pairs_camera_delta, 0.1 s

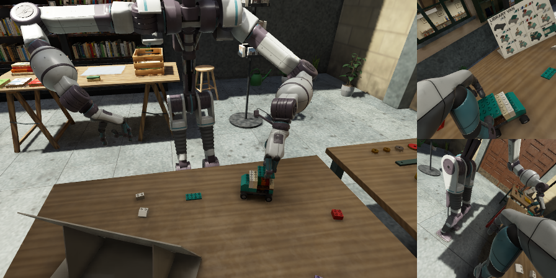R -417 5 1122, 1 86 51, 96 -15 24, 59, tips 21 4 153, 21 112 154, 9 55 92. L 228 125 964, -11 84 53, 15 -52 84, 33, tips 23 -22 140, 23 -94 141, 9 -56 79. Base. Camera 723, -1 -86 -52

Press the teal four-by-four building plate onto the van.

R: position x=+0 y=+0 z=+0 grip=+1 index index_x=+0 index_y=+0 index_z=+0 middle middle_x=+0 middle_y=+0 middle_z=+0 | L: position x=-1 y=+3 z=+2 rotation rx=-0.1 ry=-0.1 rz=-0.1 grip=-15 thumb thumb_x=+0 thumb_y=-7 thumb_z=-1 index index_x=+1 index_y=+6 index_z=-2 middle middle_x=+0 middle_y=+0 middle_z=+0 | base forward=+0 left=+0 turn_left=+0.0
